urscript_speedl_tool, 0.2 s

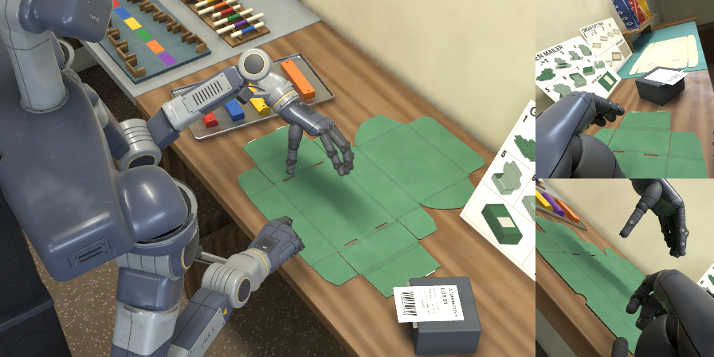R -11 1215 1025, 26 87 43, 46 -50 74, 17, tips 17 24 106, 17 70 108, 6 44 74, -10 40 66, -22 39 60. L 60 1114 1145, 11 86 -50, -86 33 38, 96, tips 15 12 123, 21 -106 124, 4 -106 125, -13 -107 122, -28 -104 102. Base. Camera 1259, -2 70 71, 100 3 0

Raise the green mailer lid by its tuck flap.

speedl(in_tool([0.000, 0.000, 0.000, 0.00, 0.00, 0.00]), a=5) # right
rq_move(207) # right
set_thumb([0.000, 0.000, 0.000]) # right
set_index([0.000, 0.000, 0.000]) # right
set_middle([0.000, 0.000, 0.000]) # right
set_ring([0.000, 0.000, 0.000]) # right
set_little([0.000, 0.000, 0.000]) # right
speedl(in_tool([-0.106, 0.033, 0.010, -0.42, -0.50, 0.14]), a=5) # left
rq_move(0) # left
set_thumb([0.000, 0.000, 0.000]) # left
set_index([0.000, 0.000, 0.000]) # left
set_middle([0.000, 0.000, 0.000]) # left
set_ring([0.000, 0.000, 0.000]) # left
set_little([0.000, 0.000, 0.000]) # left
set_base([0.000, 0.000, 0.00])
